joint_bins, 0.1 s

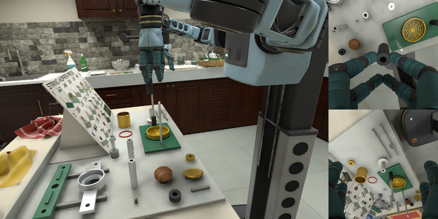R joints 85 88 -70 126 -74 89 60, 378 -294 252, 9 24 -97, -94 35 0, 112, tips 18 -66 131, 19 66 131, -19 66 131, -19 -66 131. L joints 100 42 -81 113 -77 101 -29, 403 119 277, 0 0 -100, -21 -98 0, 14, tips 18 15 131, 19 -15 131, -19 -7 128, -19 6 127. Torso joints 752. Base. Camera 398 680 377, -3 -94 -34, -100 5 -4

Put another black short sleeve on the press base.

128 128 128 128 128 128 128 255 128 128 128 128 128 128 128 128 128 128 128 128 129 124 128 128 129 127 146 1 128 128 128 128 128 128 128 128 128 128 128 128 128 128 128 128
